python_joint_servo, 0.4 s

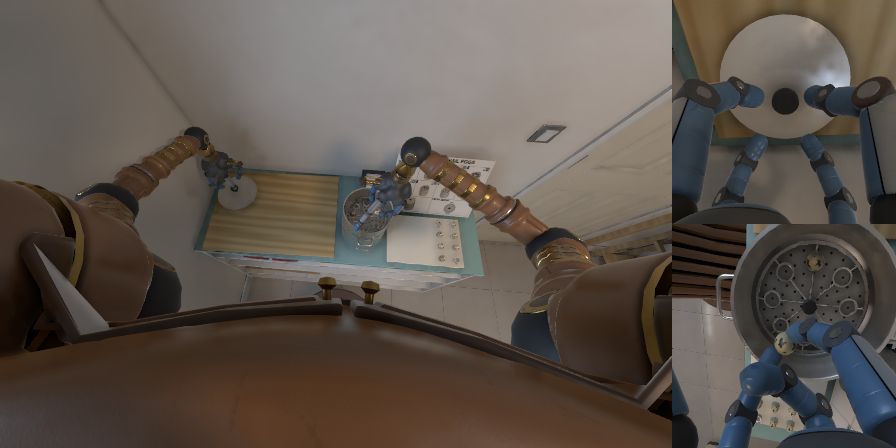R joints 57 52 -100 116 65 -94 100, 500 -119 282, -16 19 -97, 75 -61 -24, 96, tips 0 -141 158, 19 -1 180, 0 -26 113, -17 1 180. L joints 64 60 -100 60 68 -68 48, 668 586 123, 0 0 -100, -70 -71 0, 64, tips 0 42 179, 41 0 179, 0 -41 179, -41 0 179. Torso joints 650. Base. Camera 96 8 1050, 39 4 -92, 10 -100 0
right.servo_j([1.002, 0.900, -1.750, 2.023, 1.127, -1.632, 1.747])
right.gripper.move(0.096)
right.move_thumb(0.000, -0.141, 0.158)
right.move_index(0.019, -0.001, 0.180)
right.move_middle(0.000, -0.026, 0.113)
right.move_ring(-0.017, 0.001, 0.180)
left.servo_j([1.116, 1.051, -1.743, 1.048, 1.179, -1.181, 0.844])
left.gripper.move(0.064)
left.move_thumb(0.000, 0.042, 0.179)
left.move_index(0.041, 0.000, 0.179)
left.move_middle(0.000, -0.041, 0.179)
left.move_ring(-0.041, 0.000, 0.179)
torso.move(0.650)
base.move(0.000, 0.000, 0.000)

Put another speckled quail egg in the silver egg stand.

right.servo_j([0.859, 0.850, -1.742, 2.017, 1.078, -1.627, 1.827])
right.gripper.move(0.095)
right.move_index(0.009, -0.001, 0.176)
right.move_ring(-0.005, 0.001, 0.173)
left.servo_j([1.118, 1.052, -1.744, 1.053, 1.177, -1.183, 0.847])
left.move_index(0.042, 0.000, 0.179)
left.move_ring(-0.042, 0.000, 0.179)
